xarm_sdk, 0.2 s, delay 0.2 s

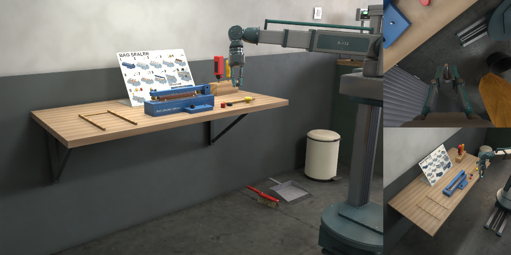R 557 -385 958, 14 22 -96, -85 53 0, 15. Base. Camera 1687 866 1227, -55 -79 -27, -82 58 -1
arm.set_servo_cartesian([557.2, -385.3, 958.4, -179.9, 15.2, -121.7])
arm.set_gripper_position(135)
base.move(0.0, 0.0, 0.0)

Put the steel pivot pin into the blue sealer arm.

arm.set_servo_cartesian([571.3, -464.0, 946.4, -179.9, 22.1, -101.8])
arm.set_gripper_position(71)
base.move(0.1, 0.0, 0.0)
